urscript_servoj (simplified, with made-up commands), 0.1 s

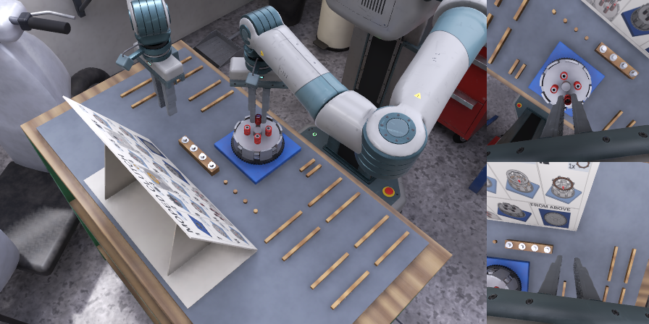R joints 83 35 -83 100 -96 94 -114, 615 -166 111, 0 0 -100, -2 -100 0, 26. L joints 80 19 -84 118 83 -97 143, 469 8 107, 0 0 -100, 71 -71 0, 16. Torso joints 732. Camera 976 531 909, -39 -45 -81, -75 66 -1
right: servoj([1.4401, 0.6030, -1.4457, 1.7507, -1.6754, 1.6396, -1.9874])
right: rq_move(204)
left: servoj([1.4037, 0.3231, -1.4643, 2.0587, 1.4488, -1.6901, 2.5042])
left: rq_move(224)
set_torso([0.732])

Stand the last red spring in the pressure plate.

left: servoj([1.3922, 0.3243, -1.4735, 2.0561, 1.4325, -1.6831, 2.5001])
left: rq_move(238)
